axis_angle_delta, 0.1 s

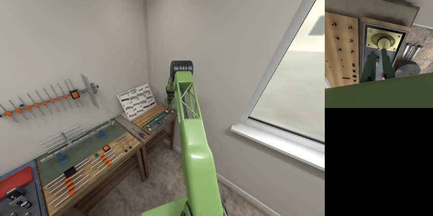R 985 -200 48, 0 0 -100, -52 -85 1, 16. Base. Camera 26 170 760, 79 -23 -56, -28 -96 0

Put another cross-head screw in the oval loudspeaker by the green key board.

position: 4.0 2.7 0.2; rotation: -0.01 -1.00 -0.06 0.2
base: 0.0 0.0 0.0
